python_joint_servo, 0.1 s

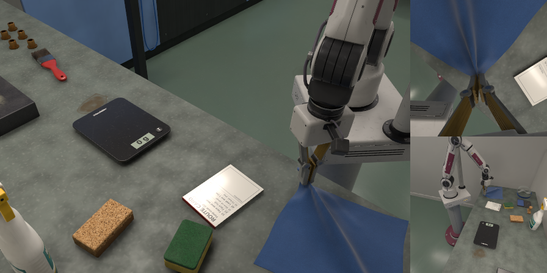R joints -59 16 124 -2 40 135, 227 332 914, 2 -1 -100, 97 26 2, 2. Camera 466 876 1523, -3 -75 -67, -100 5 -1
arm.servo_j([-1.028, 0.277, 2.166, -0.031, 0.696, 2.360])
arm.gripper.move(0.002)

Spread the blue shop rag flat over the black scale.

arm.servo_j([-0.911, 0.205, 2.151, -0.078, 0.780, 2.143])
arm.gripper.move(0.000)
